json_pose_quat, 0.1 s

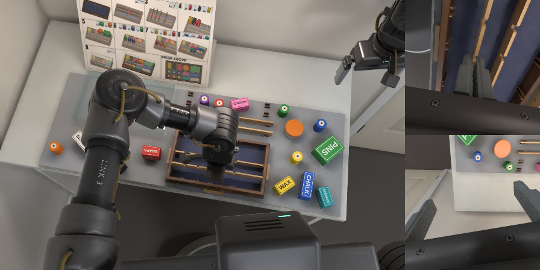R 514 -346 332, 0 0 -100, 0 100 0, 110. L 392 7 56, 0 0 -100, 97 -25 0, 3. Base. Camera 103 57 1113, 35 -2 -93, -8 -100 -1
{"right": {"position": [0.514, -0.346, 0.332], "rotation": [0.001, 0.000, -1.000, 0.000], "gripper": 0.110}, "left": {"position": [0.392, 0.007, 0.056], "rotation": [0.000, -0.790, -0.613, -0.002], "gripper": 0.003}, "base": [0.000, 0.000, 0.000]}

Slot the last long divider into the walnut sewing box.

{"left": {"position": [0.392, 0.006, 0.051], "gripper": 0.000}}
